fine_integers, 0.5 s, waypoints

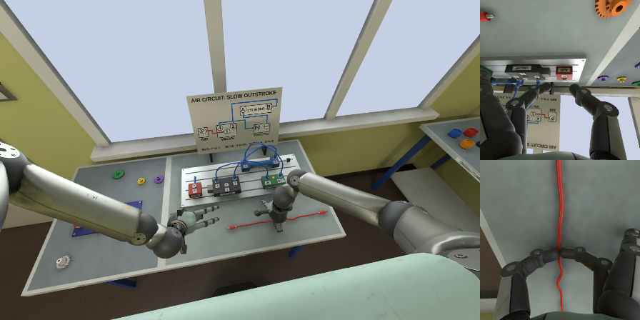R 414 -219 7, 2 0 -100, 100 4 2, 0, tips 0 -11 130, 23 98 134, 0 7 132, -23 98 133. L 458 120 138, 66 -12 -75, 17 98 0, 29, tips 0 24 145, 23 -102 129, 0 -22 146, -23 -102 129. Base. Camera 130 -14 845, 61 -11 -79, -18 -98 0
41375,-21893,748,21726,22504,192,22,0,-1122,12965,2303,9764,13353,0,670,13162,-2303,9777,13320,45763,12044,13774,2091,24055,-814,2911,0,2447,14473,2303,-10241,12896,0,-2234,14650,-2303,-10236,12945,0,0,0

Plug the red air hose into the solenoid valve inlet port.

41411,-21946,2207,21721,22506,174,35,0,-721,12692,2303,8851,14063,0,-10,12703,-2303,8964,13918,45737,12055,13793,2093,24054,-803,2907,0,2436,14481,2303,-10250,12886,0,-2234,14603,-2303,-10276,12925,-2,-4,-2
